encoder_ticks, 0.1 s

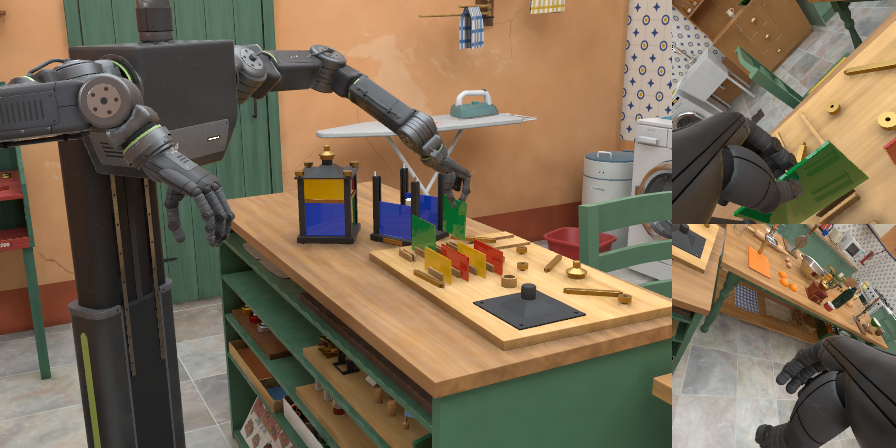R joints 112 96 -107 128 -98 59 -166, 416 -342 301, 0 0 -100, 94 34 0, 40, tips 13 13 104, 18 66 105, 3 66 106, -10 66 102, -23 68 92. L joints 40 91 -68 101 42 -53 87, 423 561 140, 0 0 -100, -63 -78 0, 0, tips 13 -32 104, 21 -44 106, 5 -45 105, -9 -35 47, -18 -35 43. Torso joints 862. Base. Camera 1060 -1078 572, -49 83 -26, 86 50 -3
3318,3145,833,3508,938,2720,162,40,13,13,104,18,66,105,3,66,106,-10,66,102,-23,68,92,2507,3083,1276,3202,2530,1449,3032,0,13,-32,104,21,-44,106,5,-45,105,-9,-35,47,-18,-35,43,862,0,0,2048

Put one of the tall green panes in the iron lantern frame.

3318,3146,833,3509,938,2720,161,40,13,13,104,18,66,105,3,66,106,-10,67,102,-23,67,92,2521,3173,1299,3241,2616,1475,2942,0,14,-43,101,19,-38,103,5,-41,103,-9,-35,47,-18,-35,43,862,0,0,2048
